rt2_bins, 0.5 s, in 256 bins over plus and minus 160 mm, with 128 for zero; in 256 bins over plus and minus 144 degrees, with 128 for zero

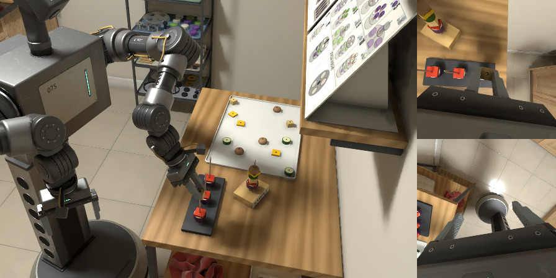R 402 -310 224, 0 0 -100, -57 -82 0, 110. L 594 8 145, 54 9 -84, 15 -99 0, 24. Base. Camera 1005 -741 1053, -35 69 -63, 88 48 3

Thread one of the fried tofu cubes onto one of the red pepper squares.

0 128 128 128 128 128 128 0 128 128 79 128 128 128 255 128 128 128
